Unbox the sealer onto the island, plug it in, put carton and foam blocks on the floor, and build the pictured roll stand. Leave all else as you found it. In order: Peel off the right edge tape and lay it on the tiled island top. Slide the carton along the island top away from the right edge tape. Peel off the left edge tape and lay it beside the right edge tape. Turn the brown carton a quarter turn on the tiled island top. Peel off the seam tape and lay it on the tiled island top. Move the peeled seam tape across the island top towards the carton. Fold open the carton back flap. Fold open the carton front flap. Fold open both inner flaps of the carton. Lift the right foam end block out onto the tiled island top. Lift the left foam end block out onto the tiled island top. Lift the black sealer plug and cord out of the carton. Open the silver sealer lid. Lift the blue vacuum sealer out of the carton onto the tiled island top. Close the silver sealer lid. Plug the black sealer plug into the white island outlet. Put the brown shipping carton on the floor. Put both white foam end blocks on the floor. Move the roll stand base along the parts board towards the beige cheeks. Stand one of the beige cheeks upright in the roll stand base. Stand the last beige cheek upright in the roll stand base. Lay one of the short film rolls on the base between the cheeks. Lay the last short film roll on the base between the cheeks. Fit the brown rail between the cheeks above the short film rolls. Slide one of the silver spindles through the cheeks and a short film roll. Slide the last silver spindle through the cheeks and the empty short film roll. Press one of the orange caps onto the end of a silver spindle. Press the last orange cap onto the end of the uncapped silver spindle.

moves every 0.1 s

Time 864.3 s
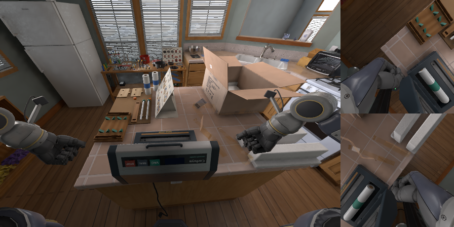C541 R565599317426567505567573514000t535565602i521542564m506540564r490537559l478538555e627556245 L423598308572568513569428490000t534435602i521458563m506460564r490462559l478462554e374557227 E500541

R489540480497503481500 L513543487494496517500e499483522
R482533482498502485500 L520536488495497514500
R476523485498501489500 L526525490496498510500
R472511489 L529511493498499505500
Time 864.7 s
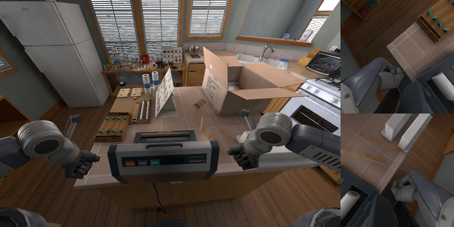C541 R560614310442582505582557510000t535565602i521542564m506540564r490537559l478538555e625551257 L430614303557582510582443498000t534435602i521458563m506460564r490462559l478462554e373551240 E500541

R472503492e490493532 L528503495
R476500493500501500500e490493527 L525500496
R480499495e491498524 L520499497
R483499497 L517499498
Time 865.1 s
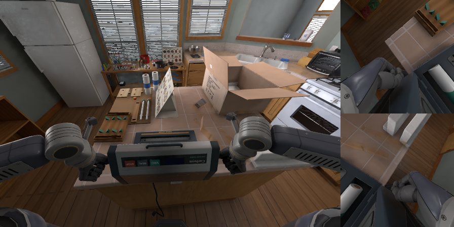C541 R548616306445583505583554508000t535565602i521542564m506540564r490537559l478538555e622548269 L442616301554583510584446499000t534435602i521458563m506460564r490462559l478462554e374550253 E500541

R485499498 L515500500
R487500498e493506517 L514500500
R487500503e494512517 L513499504
R487500512t500497501e491515522 L512500513t500503502i500501500
